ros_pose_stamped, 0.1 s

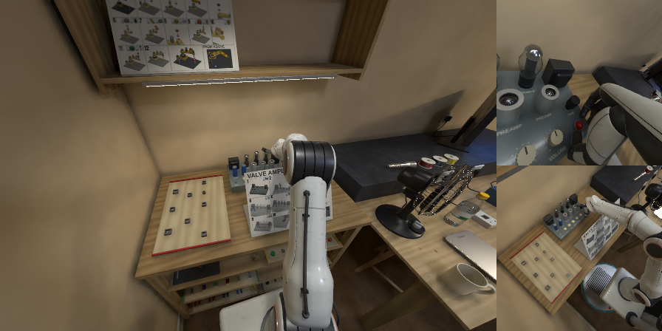R 717 -301 873, 0 0 -100, 55 -84 0, 17, tips 24 39 154, 24 94 156, 9 62 105, -14 57 93, -31 57 83. Base. Camera 26 132 1545, 77 -21 -61, -27 -96 0
pose: {position: {x: 0.7173, y: -0.3014, z: 0.8734}, orientation: {x: 0.958, y: 0.286, z: 0.001, w: 0.002}}
gripper: {position: 0.0174}
thumb: {thumb_x: 0.0240, thumb_y: 0.0395, thumb_z: 0.1542}
index: {index_x: 0.0245, index_y: 0.0941, index_z: 0.1563}
middle: {middle_x: 0.0092, middle_y: 0.0622, middle_z: 0.1050}
ring: {ring_x: -0.0137, ring_y: 0.0570, ring_z: 0.0933}
little: {little_x: -0.0308, little_y: 0.0569, little_z: 0.0825}
base: {forward: 0.0000, left: 0.0000, turn_left: 0.000}

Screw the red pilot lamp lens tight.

pose: {position: {x: 0.7172, y: -0.3015, z: 0.8723}, orientation: {x: 0.958, y: 0.286, z: 0.001, w: 0.002}}
gripper: {position: 0.0181}
thumb: {thumb_x: 0.0236, thumb_y: 0.0390, thumb_z: 0.1542}
index: {index_x: 0.0242, index_y: 0.0948, index_z: 0.1563}
middle: {middle_x: 0.0092, middle_y: 0.0622, middle_z: 0.1052}
ring: {ring_x: -0.0138, ring_y: 0.0570, ring_z: 0.0934}
little: {little_x: -0.0298, little_y: 0.0551, little_z: 0.0851}
base: {forward: -0.0001, left: -0.0001, turn_left: 0.000}
